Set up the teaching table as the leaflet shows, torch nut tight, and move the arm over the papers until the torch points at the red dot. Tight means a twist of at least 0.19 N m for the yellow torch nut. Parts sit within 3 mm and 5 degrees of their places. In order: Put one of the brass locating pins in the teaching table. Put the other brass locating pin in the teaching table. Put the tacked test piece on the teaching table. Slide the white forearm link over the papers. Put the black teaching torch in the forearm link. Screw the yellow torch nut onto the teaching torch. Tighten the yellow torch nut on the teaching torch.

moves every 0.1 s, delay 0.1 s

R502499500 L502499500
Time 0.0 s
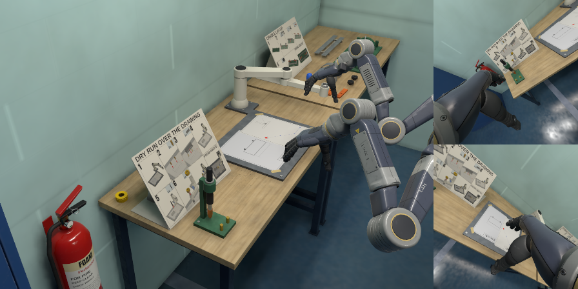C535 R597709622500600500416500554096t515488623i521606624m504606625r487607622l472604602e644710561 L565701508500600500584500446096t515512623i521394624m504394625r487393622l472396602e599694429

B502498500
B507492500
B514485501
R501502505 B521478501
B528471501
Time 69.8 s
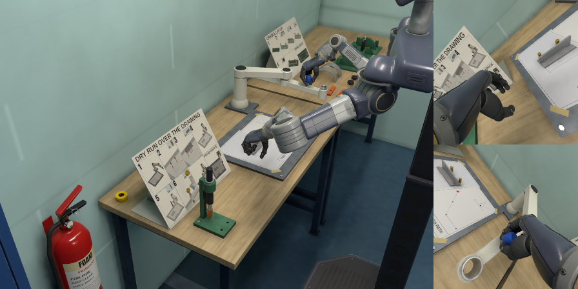C535 R611753741500600499401500517004t514537623i524557624m506554624r490540560l479539554e680729683 L537768612500600500584500446037t515479624i524427625m506427625r490460566l479461559e552689523

R483497473500516500500
R482497472500517500500e496510483
R480497472501519500500r499501499l500501499
R478497472501519500500
R476497473500519500500
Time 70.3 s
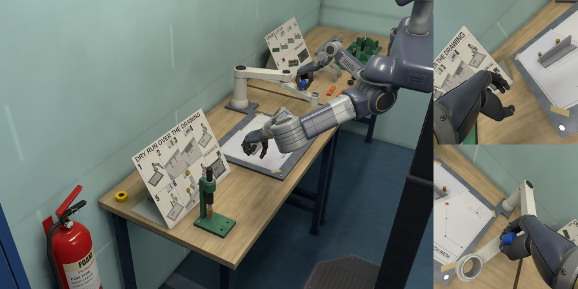C535 R602753728500600500411500546004t515537623i523557624m505554624r490541557l478541552e678736672 L537768612500600500585500447037t515479624i524427625m506427625r490460566l479461559e552689523

R474497475500519500500r500502499l500501499
R473497477500520500500
R473497479500520500500
R473497480501519500500
R472497482501519500500
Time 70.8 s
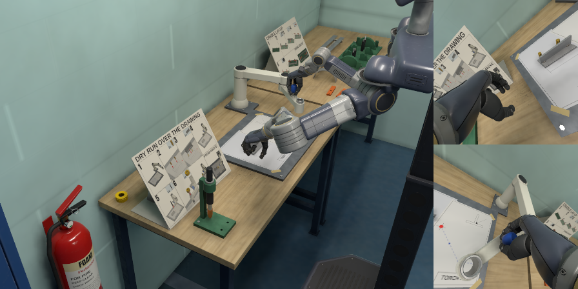C535 R588753716500600499434501575004t515537623i523557624m505554624r490543556l478542551e670737669 L537768612500600500585500447037t515479624i524427625m506427625r490460566l479461559e552689523

R472497484500519500500
R472497487500520500500
R471497488500519500500
R473496490500517500500e466483510
R478496492500515500500e470484508
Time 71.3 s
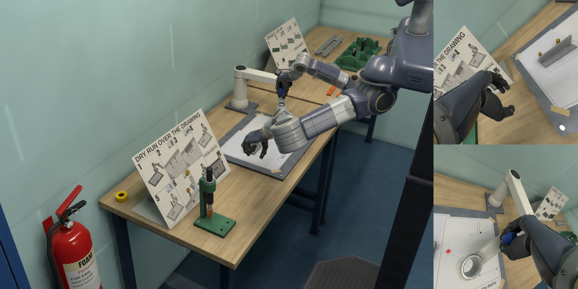C535 R573753708501600499464501593004t515537623i523557624m505554624r490543556l478542551e655733674 L537768612500600500585500447037t515479624i524427625m506427625r490460566l479461559e552689523

R483496495501512500500
R489496496501508501500
R494497498500504501500
hold
hold
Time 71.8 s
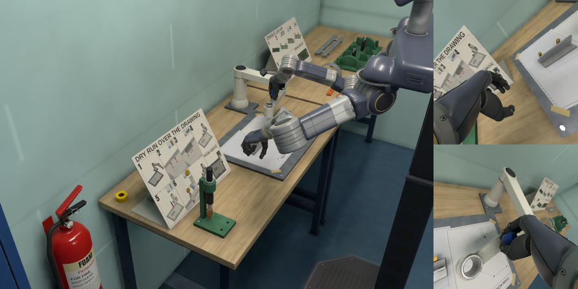C535 R565753706500600500482500598004t515537623i523557624m505554624r490543556l478542551e645728675 L537768612500600500585500447037t515479624i524427625m506427625r490460566l479461559e552689523

R501497499500500500500
hold
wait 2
Rt502512496i499493498m500496498 L497494493500497500500
Rt501504499i500498499m500499499 L491488485500493500500
R501496500t500499500i500501500m500501500 L484480474500488500500e503485485
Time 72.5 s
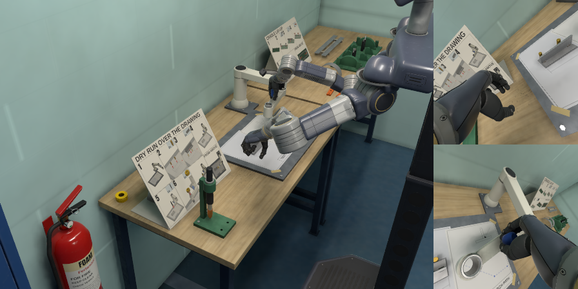C535 R565753706500600500483500598004t515537623i524557625m505554624r490543556l478542551e644727675 L536767611500600500585500448037t515479624i524427625m506427625r490460566l479461559e552689522

R501495500t500498500i500502500m500502500 L479475466500485500500e505480480
R501488500t500497500i499503500m500503500 L476471462500483500500e508480477
R501479499t500497500i500504500m500503500 L475470462500482500500e509481478
R501468499t500488500i500511500m500514499r500498504l501498503 L475470462500482500500e509481481
R501459499t501487500i499512499m501514497r500499503l500499503 L475470461499482500500e509480482
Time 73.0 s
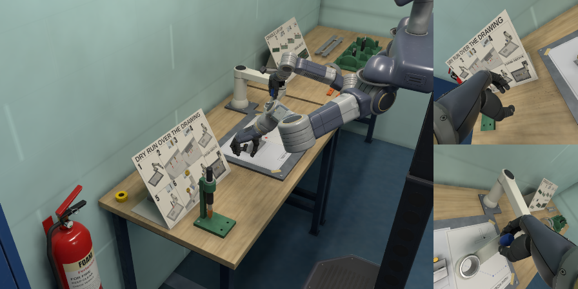C535 R565749706500600500483500599021t515529624i524566626m505563627r490543556l478542551e643726676 L524754594500600500597500474037t515479624i524427625m506427625r490460566l479461559e556679510

R504455500500498500500t501486499i499512499m501516497r500498507l500499504 L475469460499482500500e509481485
R506452503501496500500t500495500i499504500m501505500r500500504l500499502 L475470461500482500500e509481487
R511450509503492501500t500501500i500499500m500499501r500500504l501498504 L475470462500482500500
R515451514504488503500r500500502 L475470463500482500500
R519457517505485504500i500498500r500500502l501499504 L475470462499482500500e506484494
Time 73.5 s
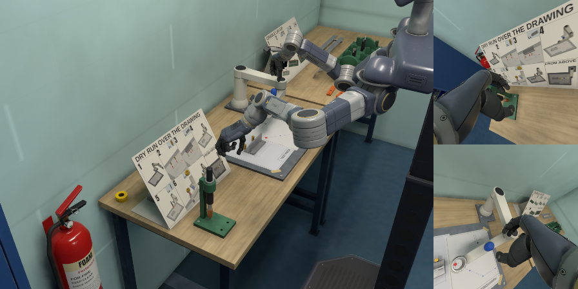C535 R567724707499600502476497597045t515517624i523576625m506577625r490541563l478540556e639718683 L509738573500600501600500508037t515479624i524427625m506427625r490460566l479461559e562669501

R522464519506484504500i500499500m500499500r500500502l500500502 L475470462499481500500e503483498
R523470520506483504500r500500502 L475473461499481500500e503486498
R522475519506482505500r500499501 L476481462500482501500e501493500
R521479519506482505500 L482504473500487501500e499505500
R521481519506483504500 L491526485500493500500e495514504
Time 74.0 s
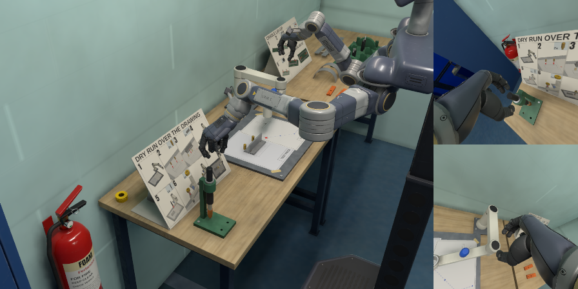C535 R577705718489599512448484584041t515519624i523574625m506575625r490541566l478539559e649717691 L495724552500600500591500542037t515479624i524427625m506427625r490460566l479461559e565662498

R521482519506483504500 L497533494499497500500
R522482520506483505500 L500529499
R522481520506483505500 L501523501
R521483518505484504500 L502518500
R516487513504488503500e515496505 L502510500
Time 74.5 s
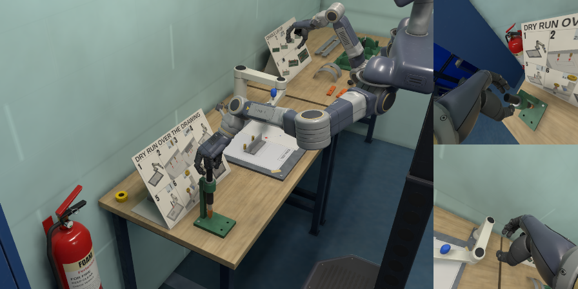C535 R587695728476596517426471561041t515519624i523574625m506575625r490540566l478539559e661718694 L492738548501600500588500548037t515479624i524427625m506427625r490460566l479461559e563670499

R510491508503492502500
R505496504
R502499501500499501500
hold
hold
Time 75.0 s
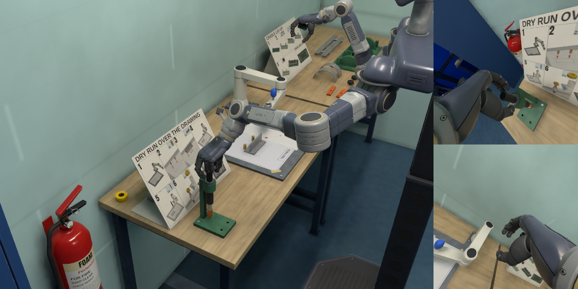C535 R592691732471594518420466549041t515519624i523574625m506575625r490540566l478539559e666717696 L492741548500600500588500548037t515479624i524427625m506427625r490460566l479461559e563671500

hold
hold
R502500500
R502500501 L502499500
R502500501
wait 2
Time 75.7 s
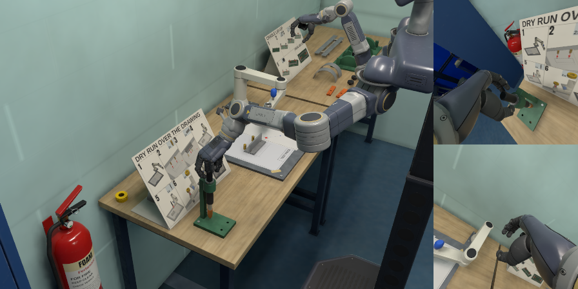C535 R592692733471594518420466549041t515519624i523574625m506575625r490540566l478539559e666718695 L492741548500600500588500548037t515479624i524427625m506427625r490460566l479461559e563671500

Lt500497500i500503500m500504500
L501499500t500489500i500511500m500512500
hold
Lt500490500i500510500m500505500
Lt500498500i500504500
Lt500502500i499499500m500501499
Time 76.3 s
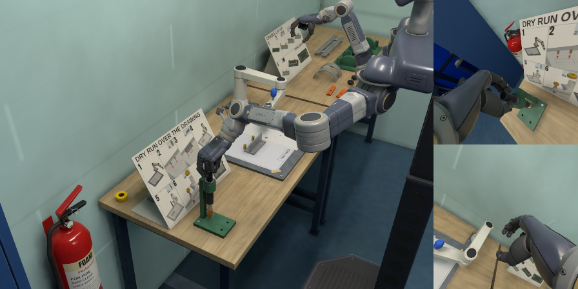C535 R592692733471594518420466549041t515519624i523574625m506575625r490540566l478539559e666718695 L492741548500600500588500548017t515469624i524437625m506437626r490460566l479461559e563671500

Lt501495498i499502499m500506498r500499499l500500499
Lt501487496i498506498m500508497r500500497l500500497
L501498500t501488496l501500497
L501492500m500507498r500500497
L501484500501500501500t501489497r500500497l501499497
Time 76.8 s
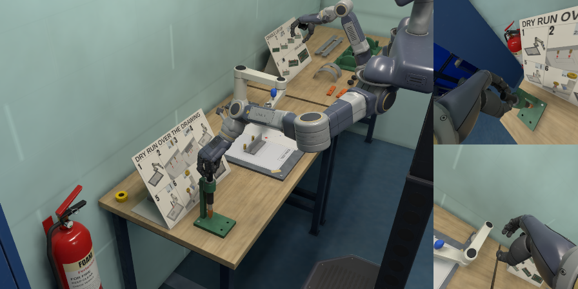C535 R592692733471594518420466549041t515519624i523574625m506575625r490540566l478539559e666718695 L492740548500600500588500548015t515468623i523438625m506438625r491460563l479461557e563671500

Re499500500 L502473500t501487496i499507498m499508497e502485498
L502463500t501485496m499509497r499500497e501478500
L502453500t501483495i499508498m499509496r499500497l500500498e501476501
L502449500l500500498e502476501
L501447500t501482494i499509497m500510496r500499497e503475501
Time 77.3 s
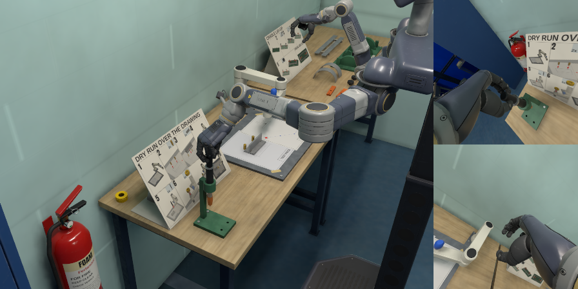C535 R592691733471594518420466549041t515519624i523574625m506575625r490540566l478539559e666718696 L492723548499600501588500548014t515468624i523438625m506439625r490460559l479460553e565663498

L501448500l500499499
L502448500e500488503
L502451500e497497504
L501463500r500499499l500499499e495504504
L501475500
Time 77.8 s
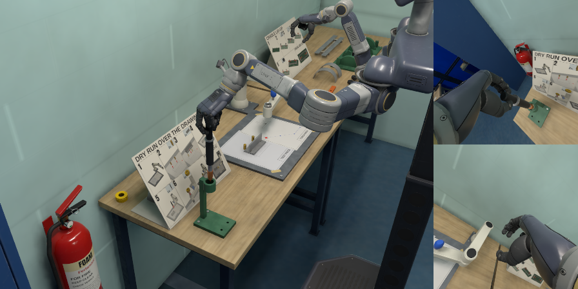C535 R592692733471594518420466549041t515519624i523574625m506575625r490540566l478539559e666718695 L492696548499600501588500548014t515468624i524439625m506439625r490459557l479459552e566654499

L501488499
L502495499r499498499
hold
hold
L505498509500503500500e495505504
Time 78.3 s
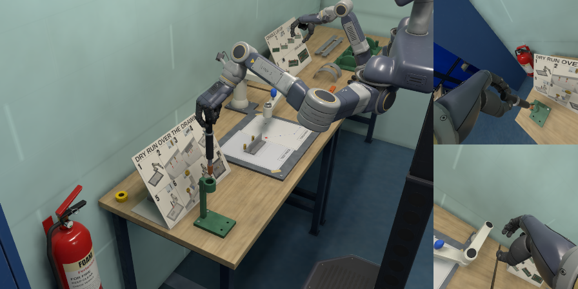C535 R592692733471594518420466549041t515519624i523574625m506575625r490540566l478539559e666718695 L492692548500600501588500548014t515468624i524439625m506439625r490457556l478458551e565654499

L510497519500506500500
L516496533500510500500
L521495543500514500500
L524494548500516500500
L524494549500516500500
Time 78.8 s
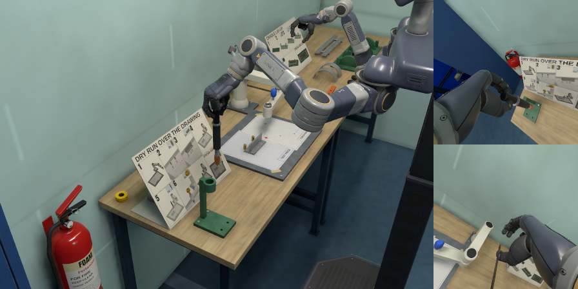C535 R592692733471594518420466549041t515519624i523574625m506575625r490540566l478539559e666718695 L499691564500600500595500531014t515468624i524439625m506439625r489457556l478458551e562656503

L524494550500516500500e482508523
L524494550500516500500e482507525
L524495550500516500500e483504527
L524494549500516500500
L524494549500516500500
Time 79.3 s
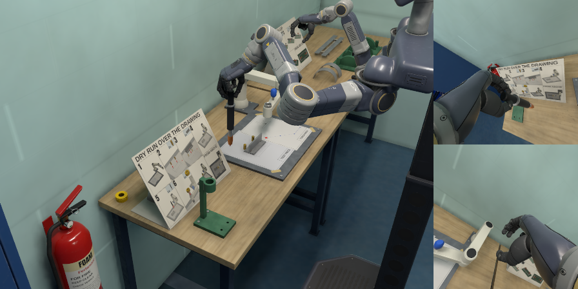C535 R592692733471594518420466549041t515519624i523574625m506575625r490540566l478539559e666718695 L512688591500600500600500501014t515468624i524439625m506439625r489457556l478458551e554658514

L524494549500517500500
L524494549500517500500e489495533
L524494549501516501500e491494534
L524494549501516501500e492496536
L524495549500516500500e493498538
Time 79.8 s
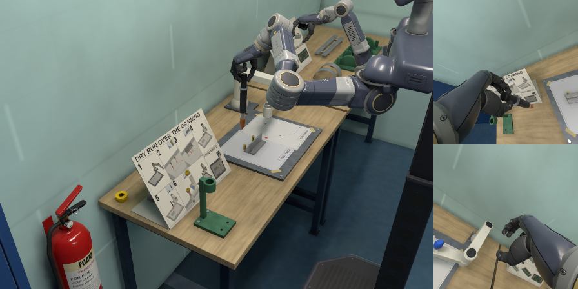C535 R592692733471594518420466549041t515519624i523574625m506575625r490540566l478539559e666718695 L525686618499600500596501471014t515468624i524439625m506439625r489457556l478458551e548656532

L524494549500516500500e496496539
L524494549501516500500e498497539
L524494549501516500500e500498540
L524494549500516500500e502499540
L524494548500517500500e504501539
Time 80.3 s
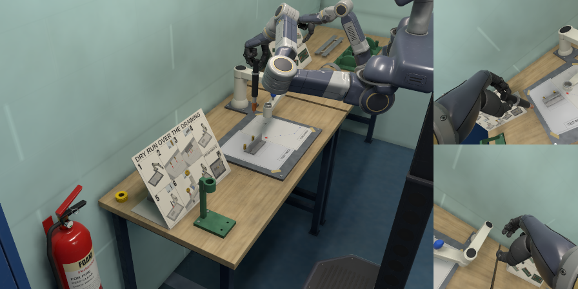C535 R592692733471594518420466549041t515519624i523574625m506575625r490540566l478539559e666718695 L537684646499600500582500443014t515468624i524439625m506439625r489457556l478458551e546655553

L523494548501517500500e507500540
L523495548501516501500e510499541
L523495548501516501500t500482494m500511495e512501540
L524497548501516500500e515502542
L523503545501515500500e516504539
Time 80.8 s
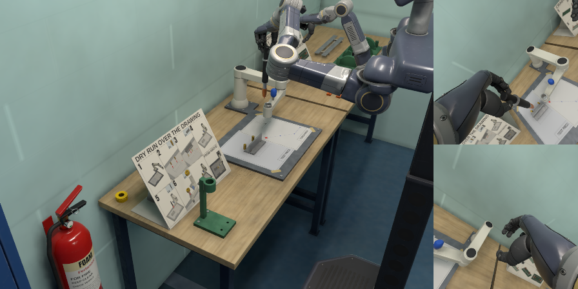C535 R592692733471594518420466549041t515519624i523574625m506575625r490540566l478539559e666718695 L551682676499600500558500419014t514468624i524439625m506439625r489457556l478458551e553654580

L517518534501512501500
L511530521501508501500
L504530508
L501522500
L500510497
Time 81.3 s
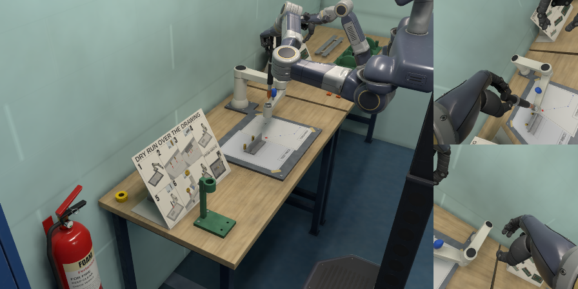C535 R592692733471594518420466549041t515519624i523574625m506575625r490540566l478539559e666718695 L557693687498600500548501412014t514468624i524439625m507439625r489457556l478458551e556660588

hold
hold
L502499499
L501500498
L499506497499500499500
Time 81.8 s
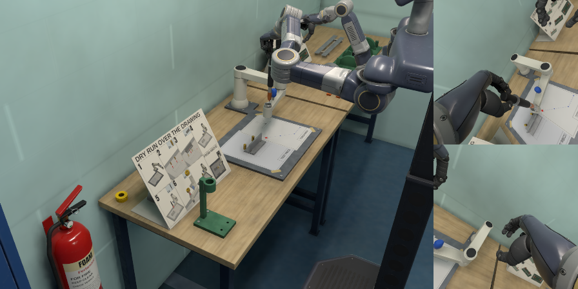C535 R592692733471594518420466549041t515519624i523574625m506575625r490540566l478539559e666718695 L557695687498600500548501412014t514468624i524439625m507439625r489457556l478458551e555662588

L498513497t502482494
L499521497499500499500e499509499
L500526497e498510497
L501529498
L501530498
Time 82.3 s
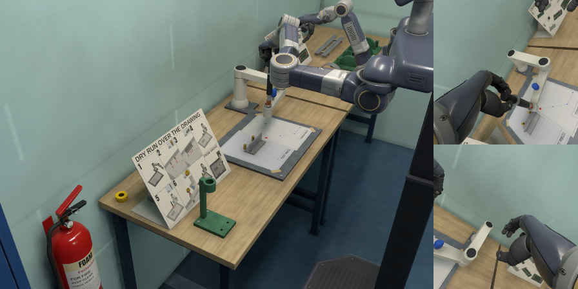C535 R592692733471594518420466549041t515519624i523574625m506575625r490540566l478539559e666718695 L556706687500600499548499412014t514468624i524439625m507439625r489457556l478458551e555666587

L500530498
L500530498
L500536498e501518500
L501541498e501518498
L501540498
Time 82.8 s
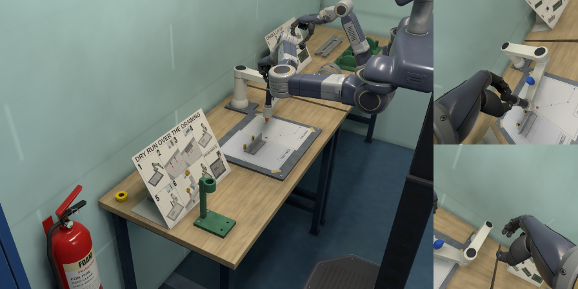C535 R592692733471594518420466549041t515519624i523574625m506575625r490540566l478539559e666718695 L556725687500600498548499412014t514468624i524439625m507439625r489457556l478458551e554676586

L501535498
L501525498
L501514498
L501508498
L501505498
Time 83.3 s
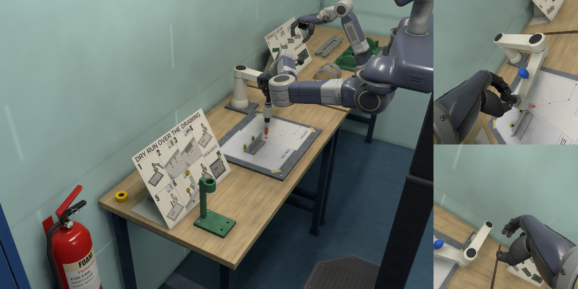C535 R592692733471594518420466549041t515519624i523574625m506575625r490540566l478539559e666718696 L556741687500600499548499412014t514468624i524439625m507439625r489457556l478458551e556685586

L501502498
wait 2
L501500499t501491497i499504499m500506497
L500498499t500501500i500501500m500501500
L501491498t500501500i500498500m500498500
L501481498t500502500i500497500m500497500e498489500
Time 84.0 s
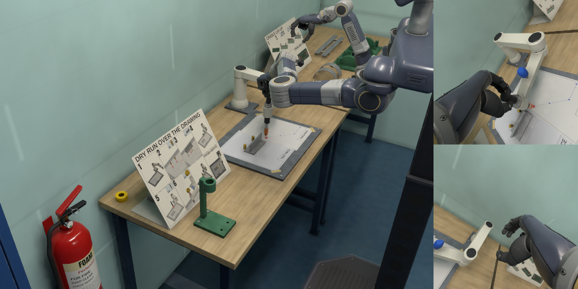C535 R592692733471594518420466549041t515519624i523574625m506575625r490540566l478539559e666718696 L556741687500600499548499412015t514469624i524439625m507439625r489457556l478458551e556685586

L500469497t500503500i500496500m500496500e497483501
L500462493t500507500i500492500m500491500r500501502l500501501e495480497
L500458483t501515500i500484500m500484500r501503503l501503503
L498457473t501519500i500480500m500480499r500501505l501502505
L497459464r500501503
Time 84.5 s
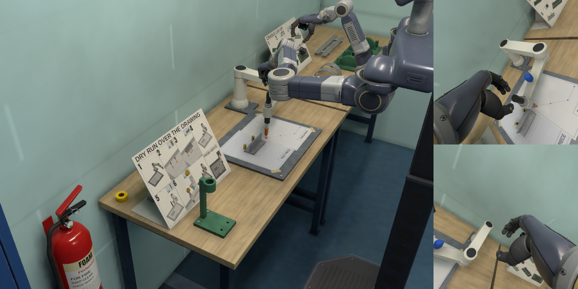C535 R592692733471594518420466549041t515519624i523574625m506575625r490540566l478539559e666718695 L556723682499600499548500412040t515481624i524426625m507425626r490459558l478460553e551675580

L497463459i500492500m500492500r500499505l500500502e487484467
L497467458500500499500r500501505l500500502e488484465
L498470461r500501505
L499477470
L499485480500500500500l501500502
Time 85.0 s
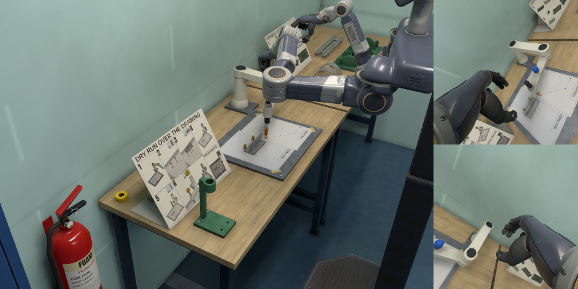C535 R592692733471594518420466549041t515519624i523574625m506575625r490540566l478539559e666718696 L554706664500600500548500412063t515492624i524414625m507413625r490460565l478461557e546668565

L500493490
L500498496
Ll500500501
hold
hold
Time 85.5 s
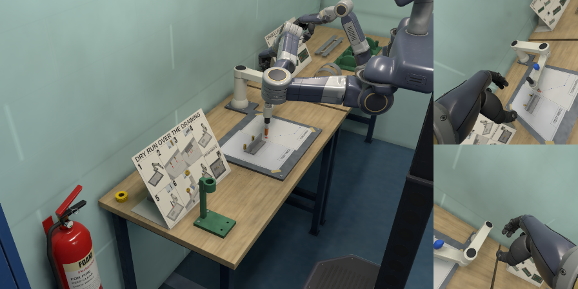C535 R592692733471594518420466549041t515519624i523574625m506575625r490540566l478539559e666718696 L554702659500600500548500412063t515492624i524414625m507413625r490460566l479461559e545667561

hold
hold
L500500497
hold
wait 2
R501501498 L501501498
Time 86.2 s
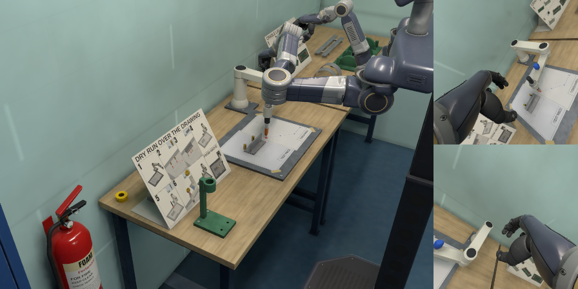C535 R592692733471594518420466549041t515519624i523574625m506575625r490540566l478539559e666718696 L554702658500600500548500412063t515492624i524414625m507413625r490460566l479461559e545667561

R501505498e500505500 L501506498e500506500
R501512499e500512501 L501513499e500513500
R500519499e499519500 L500519499e500520501
R500524499e500523498 L500524499e500524500
R500525498e500524497 L500525499e500525500
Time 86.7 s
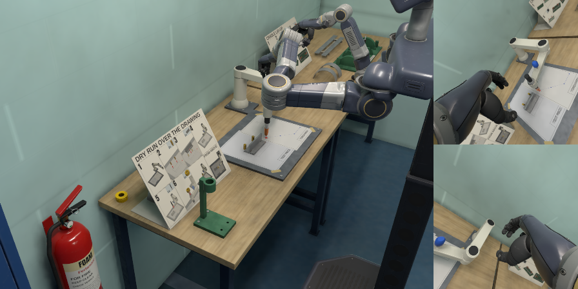C535 R592699733471594518420466549041t515519624i523574625m506575625r490540566l478539559e666723695 L554709658500600500548500412063t515492624i524414625m507413625r490460566l479461559e545673560

R501522498e500522499 L501522498e500523500
R501519498e499520501 L501519498e500521500
R501520498e499520501 L501520498e500521500
R501520499e499521500 L501520499e500522500
R501520499e499520500 L500520499e500522500
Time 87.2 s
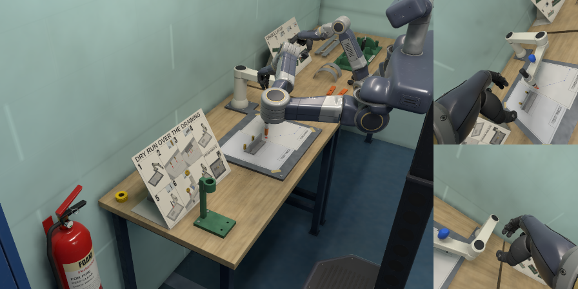C535 R592712733471594518420466549041t515519624i523574625m506575625r490540566l478539559e667738695 L554723658500600500548500412063t515492624i524414625m507413625r490460566l479461559e545687560

R501519499e499520500 L500520499e500521500
R501519498e499520500 L501520498e500521500
R500519498e499519501 L501519498e500520500
R500516498e498517503 L501516498e500519501
R501510499e498513504 L500511499e500515501
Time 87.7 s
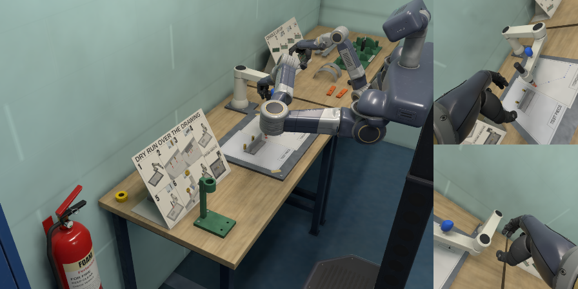C535 R592722733471594518420466549041t515519624i523574625m506575625r490540566l478539559e667747694 L554733658500600500548500412063t515492624i524414625m507413625r490460566l479461559e545696560

R501504499e498506503
hold
hold
hold
hold
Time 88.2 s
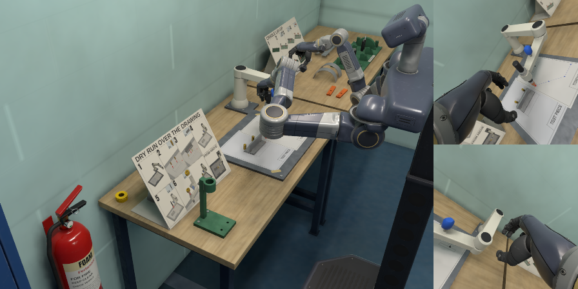C535 R592724733471594518420466549041t515519624i523574625m506575625r490540566l478539559e666750696 L554734658500600500548500412063t515492624i524414625m507413625r490460566l479461559e545700561

hold
B504503498
B510509495
B517517491
B524523487
B531529484
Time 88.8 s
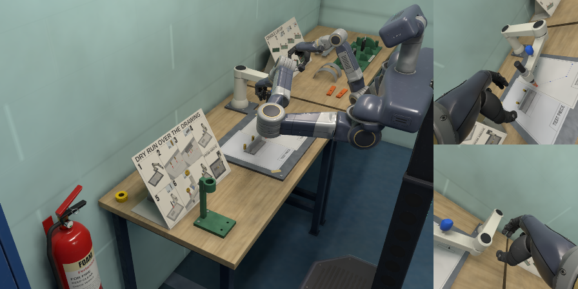C535 R590724733471594518421466551041t515519624i523574625m506575625r490540566l478539559e662750694 L551734659499600500546500411063t515492624i524414625m507413625r490460566l479461559e540700561

B537534482
B541538479
B545541477
B548544476
B550545475
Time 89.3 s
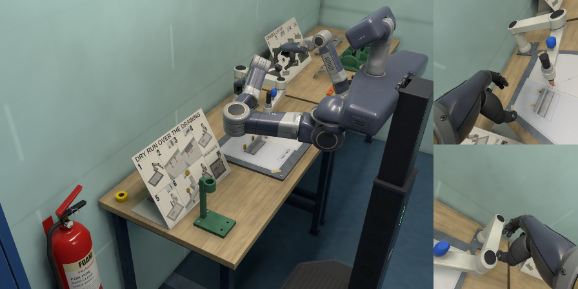C535 R573724733472594520425466556041t515519624i523574625m506575625r490540566l478539559e643750689 L528735662500600500540500408063t515492624i524414625m507413625r490460566l479461559e511700565

B550546474
B550546474
B548544475
B545541477
B542538479
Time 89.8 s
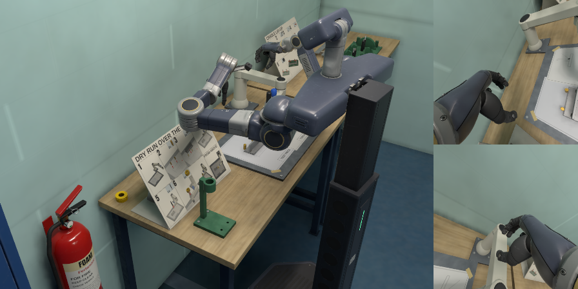C535 R551724735475594523430466563041t515519624i523574625m506575625r490540566l478539559e617750685 L500735669500600500531500405063t515492624i524414625m507413625r490460566l479461559e474700574

B538535481
L502499499 B532530484
B525524487
B518517490
B512511494
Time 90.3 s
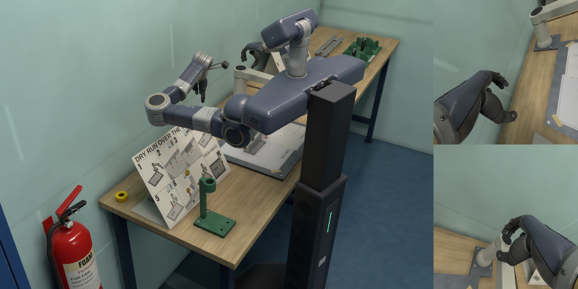C535 R536724738477594525435466568041t515519624i523574625m506575625r490540566l478539559e599750683 L480735675500600500524500403063t515492624i524414625m507413625r490460566l479461559e448700582

hold
hold
hold
hold
hold
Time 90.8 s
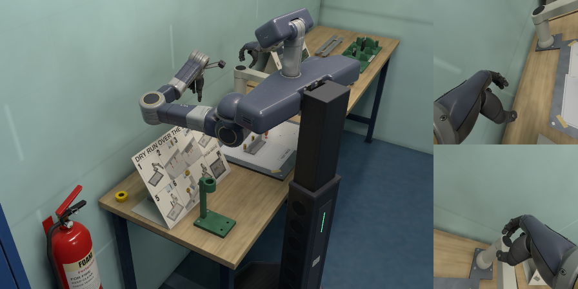C535 R535724738476594525436466568041t515519624i523574625m506575625r490540566l478539559e596750683 L478734676500600500523500403063t515492624i524414625m507413625r490460566l479461559e444700584

hold
L495495492500501500500
L490491484500503500500
L481492472500506500500
L472496461500508500500e487509456
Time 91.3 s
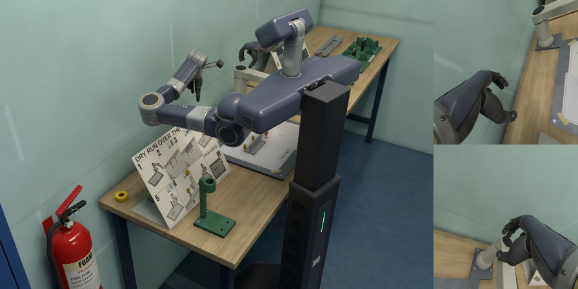C535 R534724738476594525435466568041t515519624i523574625m506575625r490540566l478539559e596750683 L474732672500600500520500402063t515492624i524414625m507413625r490460566l479461559e441701577

L467499456500509500500e489512449
L466500455500509500500e493516448
L467500455500509499500e498516451
L467499455500509499500e502516454
L467499455500510500500e505514457
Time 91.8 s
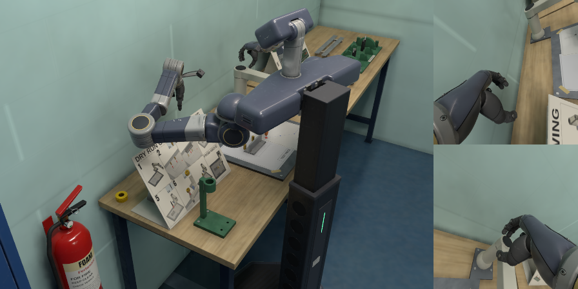C535 R534724738476594525435466568041t515519624i523574625m506575625r490540566l478539559e596750683 L458732651500600500506500400063t515492624i524414625m507413625r490460566l479461559e438707554

L467500455499510500500e507515460
R501499499 L467500455499509500500e509513465
L467500455499509500500e509510471
L467500455499510500500e509508475
L467499456500510500500e509506478
